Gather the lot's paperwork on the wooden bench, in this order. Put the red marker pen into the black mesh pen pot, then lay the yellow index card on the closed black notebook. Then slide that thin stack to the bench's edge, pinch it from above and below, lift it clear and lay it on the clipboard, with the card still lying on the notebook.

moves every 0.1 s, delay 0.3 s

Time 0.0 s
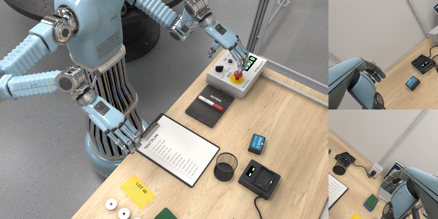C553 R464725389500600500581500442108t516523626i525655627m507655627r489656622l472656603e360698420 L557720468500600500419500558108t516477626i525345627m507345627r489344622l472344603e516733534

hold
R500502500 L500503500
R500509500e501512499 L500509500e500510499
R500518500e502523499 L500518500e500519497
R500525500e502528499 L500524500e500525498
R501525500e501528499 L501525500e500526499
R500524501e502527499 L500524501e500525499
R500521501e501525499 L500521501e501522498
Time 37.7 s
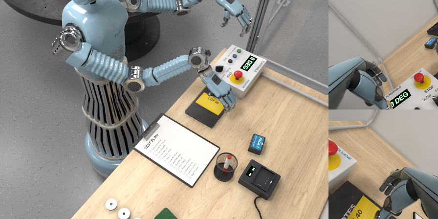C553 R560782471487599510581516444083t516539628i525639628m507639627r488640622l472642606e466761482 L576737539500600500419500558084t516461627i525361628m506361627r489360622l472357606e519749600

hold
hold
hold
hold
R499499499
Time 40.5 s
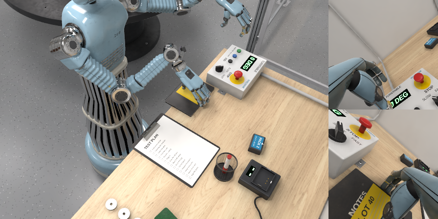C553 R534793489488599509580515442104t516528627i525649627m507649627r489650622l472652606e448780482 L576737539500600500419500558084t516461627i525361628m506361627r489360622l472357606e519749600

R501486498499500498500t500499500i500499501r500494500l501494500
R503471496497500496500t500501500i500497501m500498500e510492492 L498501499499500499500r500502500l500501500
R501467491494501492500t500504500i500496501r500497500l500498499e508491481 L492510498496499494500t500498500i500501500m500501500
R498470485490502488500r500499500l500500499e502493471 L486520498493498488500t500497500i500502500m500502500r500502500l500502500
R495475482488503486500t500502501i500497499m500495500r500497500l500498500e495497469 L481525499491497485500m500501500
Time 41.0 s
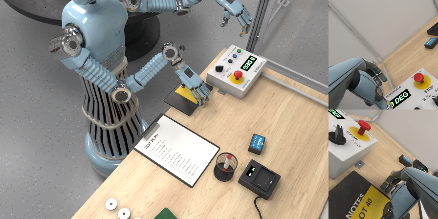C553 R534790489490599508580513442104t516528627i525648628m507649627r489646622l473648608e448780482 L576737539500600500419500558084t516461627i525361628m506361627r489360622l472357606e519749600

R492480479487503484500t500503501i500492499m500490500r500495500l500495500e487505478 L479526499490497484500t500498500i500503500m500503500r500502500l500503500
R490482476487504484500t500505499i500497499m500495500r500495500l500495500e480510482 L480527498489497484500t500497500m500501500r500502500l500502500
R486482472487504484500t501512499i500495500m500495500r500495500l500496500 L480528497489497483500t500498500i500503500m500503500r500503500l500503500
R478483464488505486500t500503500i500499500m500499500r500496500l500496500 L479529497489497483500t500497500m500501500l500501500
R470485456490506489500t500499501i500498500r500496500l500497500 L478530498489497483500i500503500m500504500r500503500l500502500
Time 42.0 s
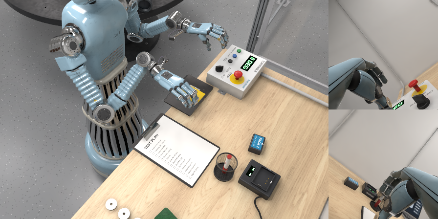C553 R522767459533589468564454439084t516537628i524637627m507638627r489636622l473638607e431783456 L559762536553580471431560540070t517454628i525367627m506366627r489366622l472364606e458791598

R463489451495506497500t500505500i500499500m500498500l500499500 L465534503488506485500t500495500i500504500m500503500r500504500l500504500
R465489452495506497500t500501500i500498500 L464535504489507486500t500499500i500504500m500505500
R466490452495506496500t500503500i500496500m500497500r500499500 L464534504490508486500t500496500i500505500m500505500r500505500l500504500
R466490451495506496500t500501500i500499500m500499500 L463533503490509486500i500504500m500505500
R466489452495506496500 L464531500490510487500i500501500m501500500r500503500l500503500
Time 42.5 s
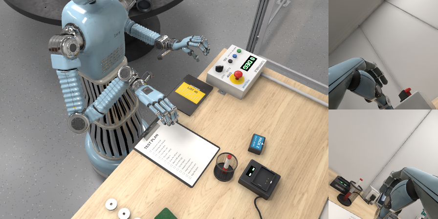C553 R500760429535583456554444437074t516544628i524634627m506634627r489635622l473637607e408782443 L541778536573548451459588525061t516448628i525372627m506370627r489372622l472370607e434782611

R466489453495506496500 L468527494491513489500t500494500i500504500m500502500r500502500
R466490453495506496500r500499500l500499500e457482495 L474523487492515492500t500499500i500501500m500501500
R467491455496506497500e462483499 L481517482495517495500t500496500i500503500m500503500
R469491458496506497500 L485512479496517497500t500500499i500501500m500501500
R475492465496505497500 L487509478497517498500t500496500i500503500m500501500
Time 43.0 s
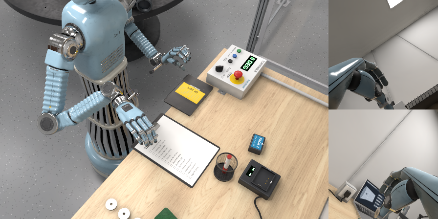C553 R484755405536577447544436437071t516546628i524633627m506633627r489634622l473637607e382773434 L523791536573520434485598513053t516445628i525377627m507374627r489376622l472374606e440782613

R481494474497504498500 L487508477497517498500t500501500i501500500r500501500l500501500
R490497486498502499500 L488507478498517498500i500499500m500502500
R497499496 L490506481498515499500i500499500
L494504489499509499500m500502500
L498501496
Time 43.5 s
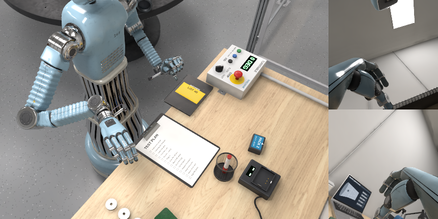C553 R468750383534571439535430438071t516546628i524633627m506633627r489633622l473636607e366764433 L512797522548507412496600506047t516441628i525380627m507376627r489378622l472375606e453786607

hold
hold
hold
hold
hold
hold
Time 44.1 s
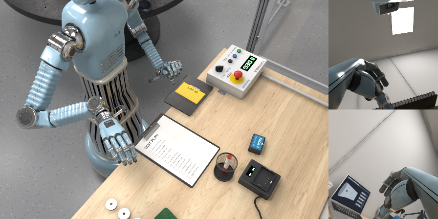C553 R468750383534571438535429438071t516546628i524633627m506633627r489633622l473636607e365764433 L509799518538505408498600505047t516443628i525379627m506378627r489378622l472375606e459788604

hold
L504500490t500499500i500501500r500502500l500502500
L509500480t500496500i500503500m500502500r500504500l500504500
R500500500 L510500475t500499500i500501500m500501500
L510500475t500494500i500504500m500503500r500504500l500504500
L509499476t500501500i500501500m500501500
L509500479t500495500i500504500m500502500
L505500488t500499499i500502500m500503500
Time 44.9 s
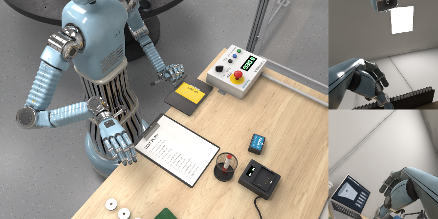C553 R468750383534571438535429438071t516546628i524633627m506633627r489633622l473636607e365764433 L512799511538505408498600505044t516440628i525381627m506380628r489381622l472378606e462790599

Lt500497500i500503500m500502500
Lt500500499i500501500m500502500
Lt500498500i500503500r500502500l500502500
Li500501500m500503500
Lt500497500i500503500
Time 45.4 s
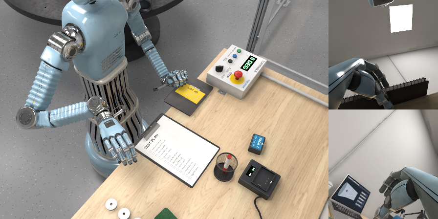C553 R468750383534571438535429438071t516546628i524633627m506633627r489633622l473636607e365764433 L516798502538505408498600505037t516437627i525385627m506383628r489383622l472381606e465792593

Lt500502500i500500499m500500499
Lt500495499i500506500m500504500r500508500l500508500
L501500501t500497501i500505500m500505500r500505500l500505500
Lt500496499r500505500l500505500
Lt500503500i500503500m500505500r500503500l500503500
L500500500t500496500i500501500m500501500r500505500l500505500
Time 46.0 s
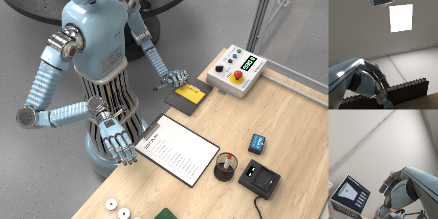C553 R468750383534571438535429438071t516546628i524633627m506633627r489633622l473636607e365764433 L516799502538506408498600505032t516435627i525388627m506385627r489387622l472384606e465792593

Lt500490499i500504499m500501499
Lt500484498i499507499m500503499r500503500l500503500
Lt500488497i499507499
Lt501493497r500502500
Lt501494497i500507499m500505500r500501500l501506500
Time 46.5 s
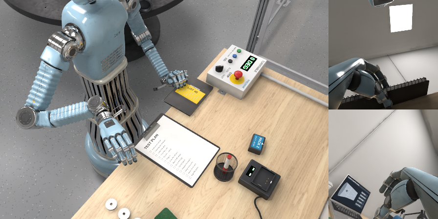C553 R468750383534571438535429438071t516546628i524633627m506633627r489633622l473636607e365764433 L516799503538506408498600505020t516429627i525394627m506391627r489395622l472392606e465792593

Lt501494498r500502500
Lt501489496i499508499m500505500r500503499
Lt501486494i499509498l500502500
Lt501485494m500504499r500503499
Li499509498
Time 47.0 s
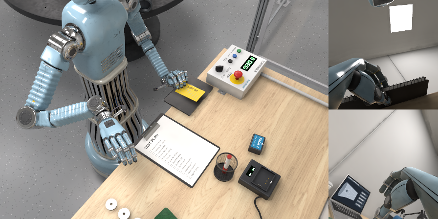C553 R468750383534571438535429438071t516546628i524633627m506633627r489633622l473636607e365764433 L516799503538505408498600505010t516424626i525398627m506396627r489395622l473398606e465792593

Lt502486495
L500498500
L500491500498500500500
L500483500497500499500
L499478500497500499500
L499477501496500499500
L500477501496500498500
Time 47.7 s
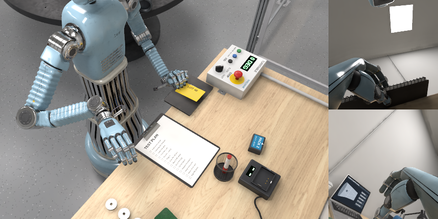C553 R468750383534571438535429438071t516546628i524633627m506633627r489633622l473636607e365764433 L516797502538504408499600504009t516423626i525399627m507397627r489397622l472399607e465792593

L500479500496500498500
L499488500
L499496501t500487495i498512496r500502500
hold
L500499500499500499500
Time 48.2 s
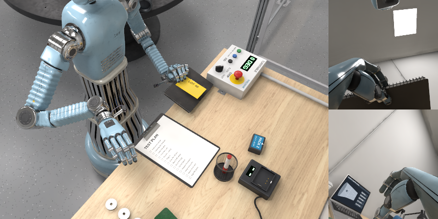C553 R468750383534571438535429438071t516546628i524633627m506633627r489633622l473636607e365764433 L516785502538498407501600499009t517422626i525397628m507397627r489397622l472399607e464791596

hold
hold
Le511497504
Le523492509
Le529489509
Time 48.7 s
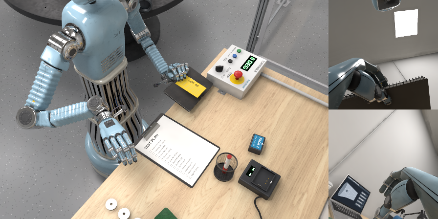C553 R468750383534571438535429438071t516546628i524633627m506633627r489633622l473636607e365764433 L516784502538497408501600497009t517422626i524397628m507397627r489398622l472399607e464791596

Le531488507
Le532487505
Le532486502
Lt499488495m500504498r500502500l501501499e532486499
Le531486497
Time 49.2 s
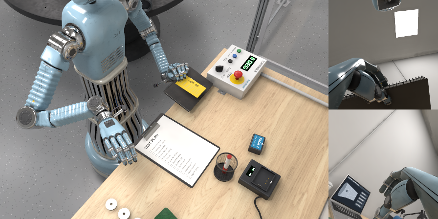C553 R468750383534571438535429438071t516546628i524633627m506633627r489633622l473636607e365764433 L516784502538497408501600497009t517422626i524397628m507397627r489398622l472399607e475787600

Le530486495
L500498499e528487492
L496498491e515495490
L491497481e502505487
L486495470e497511482
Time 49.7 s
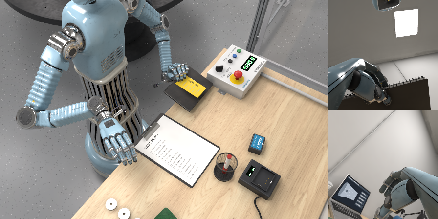C553 R468750383534571438535429438071t516546628i524633627m506633627r489633622l473636607e365764433 L516784503538497408501600497009t517423626i524397628m507397627r489398622l473400606e492779600

L483494461e496514476
L480495456e495515470
L479496455e493515466
L479496455e492513465
L479494455e492512465
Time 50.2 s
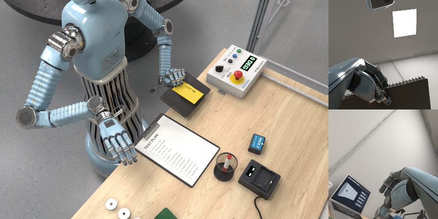C553 R468750383534571438535429438071t516546628i524633627m506633627r489633622l473636607e365764433 L512783492538497408501600497009t517423626i524397628m507397627r489398622l473400606e494782591

L480494455e491510464
L480495456e490508462
L480495456e489505460
L480496456e487504460
L482498460502500502500e488502466
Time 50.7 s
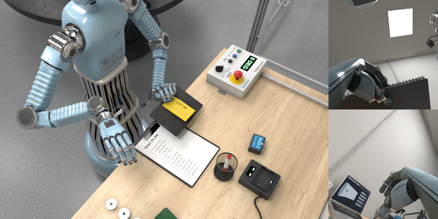C553 R468750383534571438535430438071t516546628i524633627m506633627r489633622l473636607e365764433 L501781467538497408501600497009t517423626i524397628m507398627r489398622l473400606e490789572

L486501467504500504500i499512495r500502500l500500501e491500474
L493507478506500507500e492501487
L499513488508500510500e492503499
L503515494509500511500
L506512496509500512500t499490496i499510497
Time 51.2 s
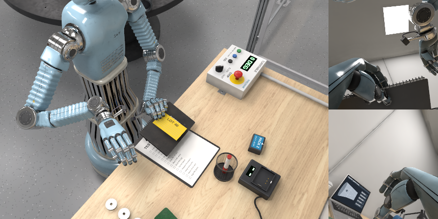C553 R468750383534571438535430438071t516546628i524633627m506633627r489633622l473636607e365764433 L490780442538500408498600499009t517423626i524397628m507398627r489399622l473400606e484790552

L508508495510500510500t500496499i500504499m500501500r500501500
L508503494511501507500t501500500i500498501m500499500r500501500l500499500
L508500494511501506500t501501500i500495501m500497501r500498500l500497500
L508499494511501506500t501498499i500498500m500499500r500501500l500499500
L508500494511501504500t501500499i500498500m500498500r500499500l500498500
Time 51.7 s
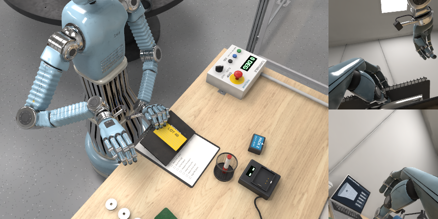C553 R468750383534571438535429438071t516546628i524633627m506633627r489633622l473636607e365764433 L492787437536523410478596516009t515425627i525400627m507398626r489398623l473399607e480792555

L507500493512501501500t501501499i500497500m500498500r500497500l500498500
L506500492512502498500t500509502i500485500m500490501r500484500l501484501e500500504
L505500491512503497500t500512501i500495500m500496500r500493500l500492500e500500502
L505500491512502497500t500511498i500488499m500487500r500487499l500486500e494502500
L504499492512502498500t501501497i500503500m499500500r500502499l500499498e493502498
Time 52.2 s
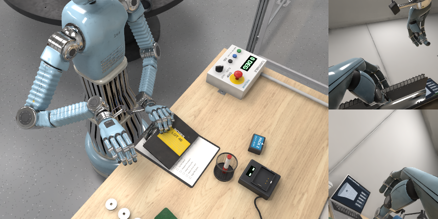C553 R468750383534571438535429438071t516546628i524633627m506633627r489633622l473636607e365764433 L496788433532545417471588537016t517427626i525395628m507395627r489396623l472397607e479793560

L503497493510501500500t500507498i500491500m500489500r500490500l500488499e496501497
L500494494509500502500t500504499i500502500m500499500r500501500l500499499
L495492498507500502500t499509500i500490500m500490500r500490500l500489500
L490494503507501502500t501512500i500483500m500484500r500484500l500484500e510497502
L492498504505500502500t501512500i500483500
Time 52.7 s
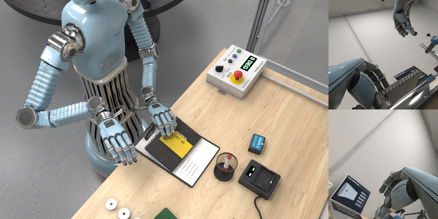C553 R468750383534571438535429438071t516546628i524633627m506633627r489633622l473636607e365764433 L499789429530561427476579557038t517439625i525385628m506385627r489384622l473382607e477794559

L496500502502500501500l500491499
Ll500497499
Lt498507499
L501500501t498512500
Lt498511500
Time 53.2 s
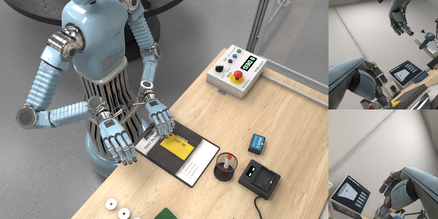C553 R468750383534571438535429438071t516546628i524633627m506633627r489633622l473636607e365764433 L495787429527569434473572564067t518449628i525365628m507365627r489365623l472362607e479793559

hold
L500498500t499496500i500504500m500505500r500504500l500505500
L499489500i500505500
L499478501r500504500l500504500
L498471505t500497500r500502500
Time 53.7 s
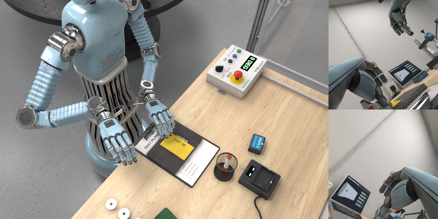C553 R468750383534571438535429438071t516546628i524633627m506633627r489633622l473636607e365764433 L495787430527570434473572564075t517457628i525365628m507365627r489364623l472361606e480793559

L498469510t500496500i500503500m500502500
L498468518t500497500i500502500m500501500e518493507
L500467525t500502500i500499500m500499500r500499500l500499500e517493513
L500468527t500505500i500496500m500497500r500498500l500498500e516492514
L499470526t500506500i500496500m500497500l500497500e515491513
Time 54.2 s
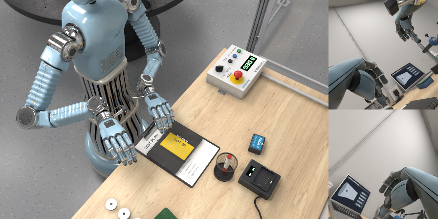C553 R468750383534571438535429438071t516546628i524633627m506633627r489633622l473636607e365764433 L495776432527570434473572564064t516450628i525370628m507370627r489369623l472366606e488790559

L499475522i500497500m500497500r500498500e513492510
L500481516e510494507
L501489509m500499500e506497503
Le502499501
hold
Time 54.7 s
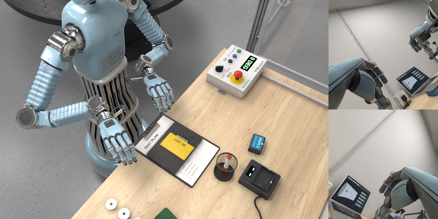C553 R468750383534571438535429438071t516546628i524633627m506633627r489633622l473636607e365764433 L494760445527570434473572564070t516455628i525367628m507368627r489367623l472363606e496785566

hold
hold
hold
hold
hold
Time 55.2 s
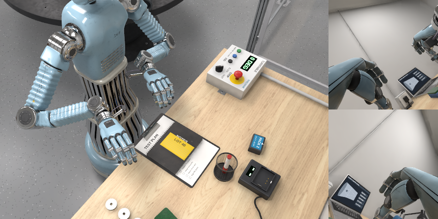C553 R468750383534571438535429438071t516546628i524633627m506633627r489633622l473636607e365764433 L494757447527570434473572564072t516455628i525367628m507367627r489366623l472363606e498784566

hold
hold
hold
hold
hold
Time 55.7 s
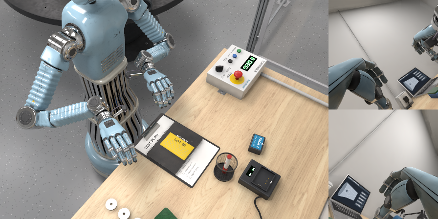C553 R468750383534571438535429438071t516546628i524633627m506633627r489633622l473636607e365764433 L494757447527570434473572564072t516455628i525367628m507367627r489366623l472363606e498785566

done
